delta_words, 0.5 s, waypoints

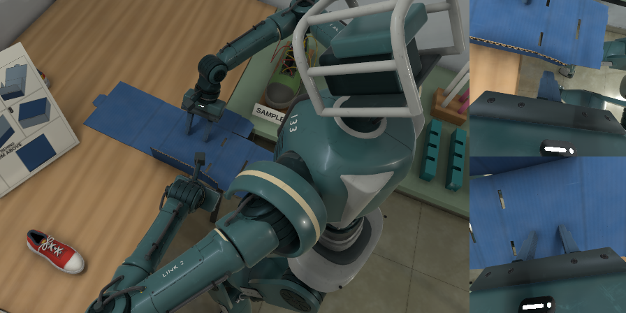R 28 1021 742, -13 94 -32, -93 0 36, 44. L 55 1000 544, 24 82 52, 91 0 -42, 0. Base. Camera 1838, 11 83 55, 99 -13 0

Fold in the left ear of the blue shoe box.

R right 1 down 4 near 1 tipaway 0 open 1 L right 20 down 9 away 15 tipnear 4 tipleft 2 B500500500
